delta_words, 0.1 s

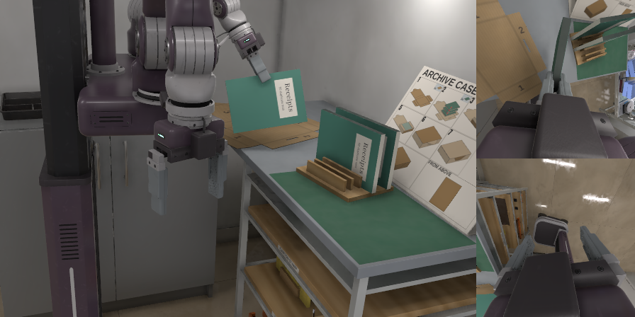R -57 369 744, 0 100 0, -78 0 -63, 94. L 91 351 1468, 52 82 -23, 5 -30 -95, 13. Base. Camera 552, 2 38 93, 100 -5 0

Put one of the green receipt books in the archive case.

R right 0 tipaway 0 L left 5 down 6 away 24 tipnear 6 ccw 8 close 13 B500500500
